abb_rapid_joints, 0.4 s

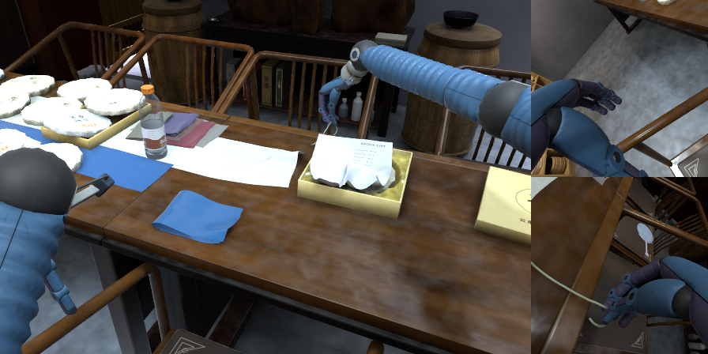R joints 47 71 -33 39 85 -59 -27, 607 -1072 37, -10 3 -99, 96 -27 -11, 0, tips 15 36 143, 23 46 143, 6 45 143, -10 42 137. L joints 67 12 -59 95 30 -99 60, 776 -96 181, 0 0 -100, -100 0 0, 116, tips 15 27 139, 23 -111 142, 6 -111 142, -11 -111 137. Torso joints 337. Camera 312 160 652, 33 -77 -55, -92 -39 0
T_ROB_R: MoveAbsJ [47.1,71.0,-32.5,38.8,84.9,-59.0,-26.9], vmax, fine, tool0;
T_ROB_R: g_MoveTo 0.0;
T_ROB_R: Set_thumb [14.7,35.9,143.4];
T_ROB_R: Set_index [22.9,46.4,142.8];
T_ROB_R: Set_middle [5.6,45.3,143.0];
T_ROB_R: Set_ring [-10.3,42.0,137.2];
T_ROB_L: MoveAbsJ [67.3,12.4,-58.8,95.4,29.8,-98.9,59.7], vmax, fine, tool0;
T_ROB_L: g_MoveTo 116.2;
T_ROB_L: Set_thumb [15.1,26.8,138.8];
T_ROB_L: Set_index [23.1,-110.9,142.2];
T_ROB_L: Set_middle [6.0,-110.8,142.1];
T_ROB_L: Set_ring [-10.5,-111.5,137.5];
Set_torso [336.9];

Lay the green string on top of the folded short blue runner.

T_ROB_R: MoveAbsJ [48.4,72.5,-33.0,42.0,82.5,-61.0,-22.1], vmax, fine, tool0;
T_ROB_R: Set_thumb [15.6,42.7,142.6];
T_ROB_R: Set_index [21.9,41.4,140.8];
T_ROB_R: Set_middle [5.5,42.1,141.4];
T_ROB_R: Set_ring [-10.3,42.6,137.2];
